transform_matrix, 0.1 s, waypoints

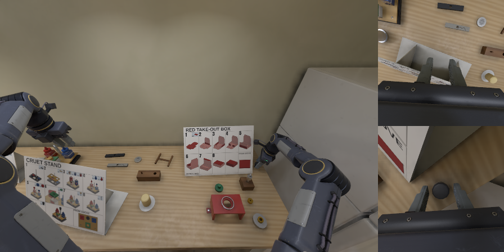R 608 -449 35, 10 18 -98, 87 -49 0, 48. L 496 529 328, 23 3 -97, 9 -100 0, 30. Base. Camera 61 -1 744, 80 -1 -60, -1 -100 0
right matrix: 0.481 0.870 0.103 0.608 0.852 -0.492 0.176 -0.449 0.204 0.003 -0.979 0.035; gripper: 0.048
left matrix: 0.968 0.093 0.235 0.496 0.089 -0.996 0.026 0.529 0.236 -0.004 -0.972 0.328; gripper: 0.030
base: 0.000 0.000 0.000

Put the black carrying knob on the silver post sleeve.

right matrix: 0.489 0.866 0.104 0.607 0.847 -0.500 0.181 -0.449 0.209 -0.001 -0.978 0.026
left matrix: 0.967 0.098 0.233 0.496 0.094 -0.995 0.027 0.529 0.235 -0.004 -0.972 0.328
base: 0.000 -0.001 0.000
